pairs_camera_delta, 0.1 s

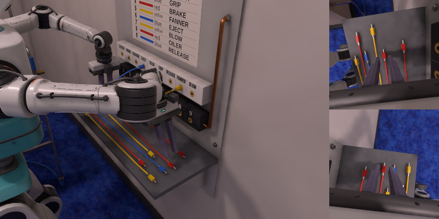R 20 144 941, 25 94 25, -80 34 -49, 26. L -270 -77 1274, -7 81 58, 79 -31 53, 24. Camera 687, 1 -85 -53

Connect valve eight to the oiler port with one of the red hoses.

R: position x=-1 y=+9 z=+6 | L: position x=+2 y=+19 z=+9 rotation rx=+0.1 ry=+0.3 rz=-0.1
